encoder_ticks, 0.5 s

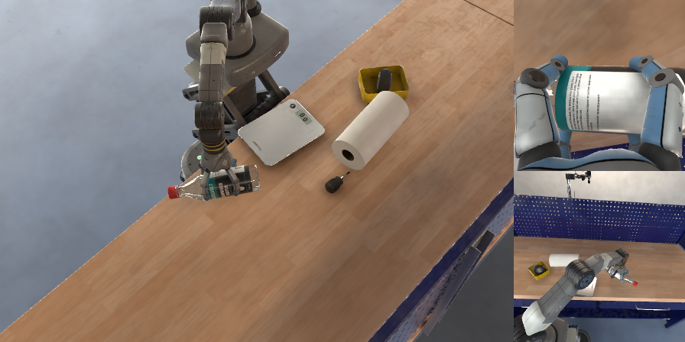R joints 48 52 56 3 58 -56, 405 -415 94, 21 -17 -96, 97 14 18, 95, tips 0 -56 125, 53 0 124, 0 53 124, -55 0 125. Torso joints 220. Camera 1105 -884 1411, -42 36 -84, 71 70 -5
2596,2634,2682,2080,2702,1406,95,0,-56,125,53,0,124,0,53,124,-55,0,125,220

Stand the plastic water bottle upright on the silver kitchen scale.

2594,2628,2675,2075,2715,1404,81,0,-39,124,25,-1,121,2,25,121,-34,-2,125,220
